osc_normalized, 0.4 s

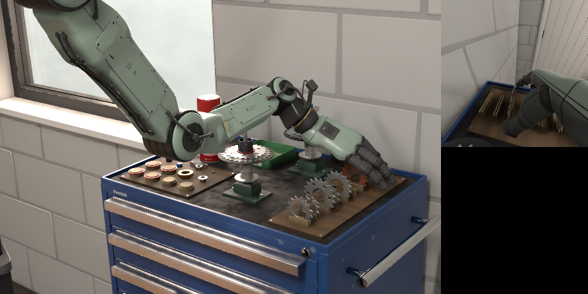R 789 156 44, 50 17 -85, 31 -95 0, 112, tips 19 17 149, 28 134 146, 6 161 140, -19 156 133. Base. Camera -190 -1109 656, 42 85 -33, 89 -46 -5

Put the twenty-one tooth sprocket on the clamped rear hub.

[0.009, -0.018, -0.008, 0.000, 0.000, 0.000, -0.93, 0.000, 0.000, 0.000, 0.000, 0.000, 0.000, 0.000, 0.000, 0.000, 0.000, 0.000, 0.000, 0.000, 0.000, 0.000]
